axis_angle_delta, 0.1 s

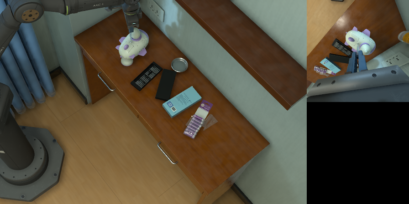R 369 -599 227, -1 0 -100, 94 33 0, 7. Camera -712 -754 1701, 45 1 -89, 11 -99 4

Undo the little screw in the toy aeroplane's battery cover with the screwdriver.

position: 0.0 0.0 0.0; rotation: -0.53 -0.36 -0.77 0.3; gripper: 0.0
